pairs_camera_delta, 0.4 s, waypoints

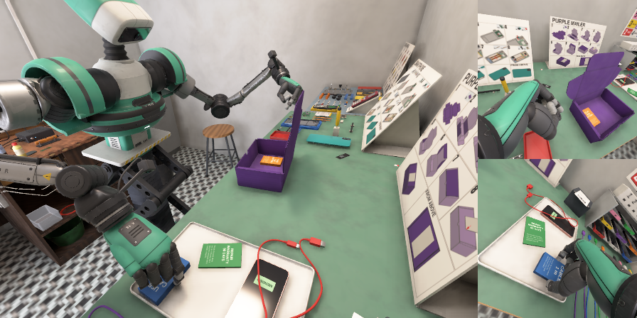R -139 216 404, 8 87 49, 86 19 -47, 28, tips 15 16 124, 15 75 126, 6 44 68, -9 41 60, -21 40 54. L 185 -201 816, -31 94 -17, -86 -19 48, 0, tips 21 -44 81, 17 -48 124, 6 -43 75, -10 -40 67, -22 -38 60. Base. Camera 395, -8 -87 -49

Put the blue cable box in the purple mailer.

R: position x=-3 y=-32 z=-19 grip=-15 thumb thumb_x=+2 thumb_y=+19 thumb_z=-3 index index_x=+2 index_y=-18 index_z=-3 middle middle_x=+0 middle_y=+1 middle_z=-4 ring ring_x=-1 ring_y=+0 ring_z=-3 little little_x=+0 little_y=+1 little_z=-2 | L: thumb thumb_x=+1 thumb_y=+0 thumb_z=+0 index index_x=+0 index_y=+0 index_z=+0 middle middle_x=+0 middle_y=+0 middle_z=+0 ring ring_x=+0 ring_y=+0 ring_z=+0 little little_x=+0 little_y=+0 little_z=+0
